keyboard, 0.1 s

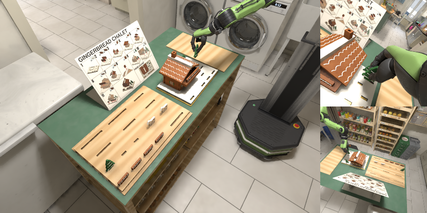R 197 673 936, -7 99 -7, -85 -2 53, 3, tips 15 38 125, 24 57 125, 6 56 126, -10 43 56. Base. Camera 836, -1 78 62, 100 1 0

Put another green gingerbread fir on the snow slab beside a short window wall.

> a2 f3 w1 j1 x3
